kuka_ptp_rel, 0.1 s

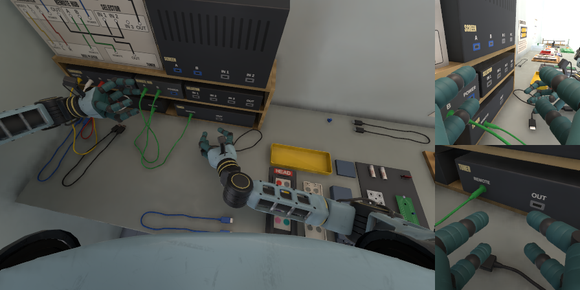R joints 18 29 -74 117 139 62 -15, 440 15 864, 90 28 -33, 30 -95 1, 35, tips 19 -25 131, 19 26 131, -19 25 131, -19 -25 132. L joints 77 69 -109 80 -164 -76 -34, 484 243 1005, 15 -98 9, -99 -15 1, 59, tips 19 38 131, 19 -38 131, -19 -38 131, -19 38 131. Torso joints 692. Base. Head 0 60. Camera 119 2 1375, 49 0 -87, 0 -100 0

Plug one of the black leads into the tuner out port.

R: PTP_REL {A1 0.32, A2 1.46, A3 0.11, A4 0.80, A5 0.87, A6 -1.47, A7 -0.18}
L: GRIP(59.9)
